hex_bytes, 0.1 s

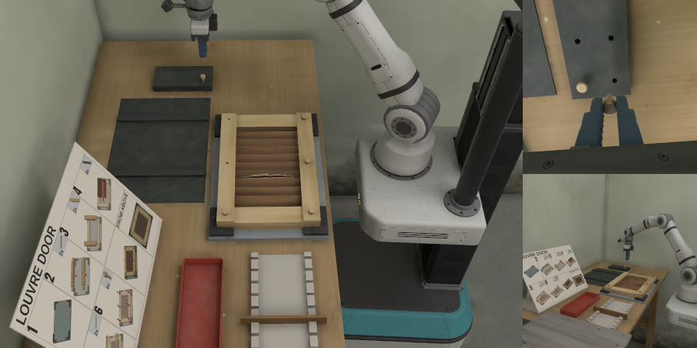R -166 1088 1408, 0 100 0, -1 0 100, 13. Base. Camera 1175, 0 75 66, 100 0 0

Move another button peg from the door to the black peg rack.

804815839800800800FEF800800800
